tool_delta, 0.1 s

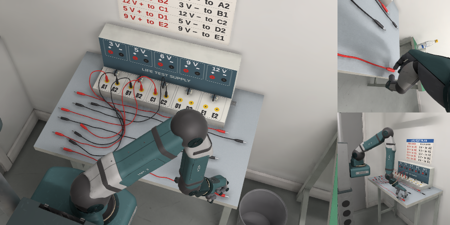R 188 1501 624, 21 95 -23, 75 0 66, 10, tips 17 29 106, 18 65 107, 7 43 74. Base. Camera 1517, 0 83 55, 100 0 0

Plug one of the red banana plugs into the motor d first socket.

R503509511499499498499t500500500i500500500m500500500 B500500500
